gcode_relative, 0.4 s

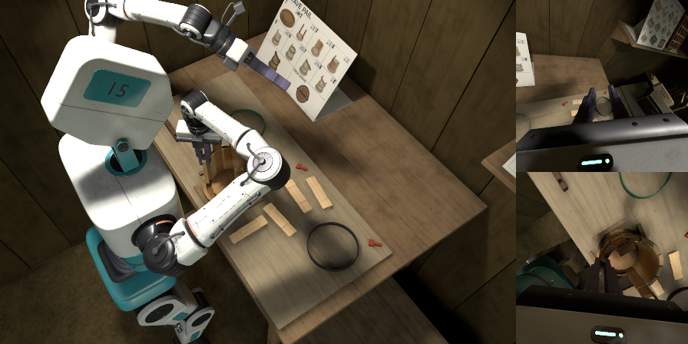R 297 64 156, 0 0 -100, 79 -62 0, 11. L 492 -52 486, 58 -56 -59, -21 -80 55, 30. Base. Camera 2 -705 1299, 30 47 -83, 84 -54 0

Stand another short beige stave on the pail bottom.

T1 G91 G1 X0.3 Y-0.4 Z-0.5 A0.0 B0.0 C0.0 S0.0
T2 G91 G1 X-15.9 Y-11.5 Z6.1 A-1.8 B2.2 C2.6 S30.3
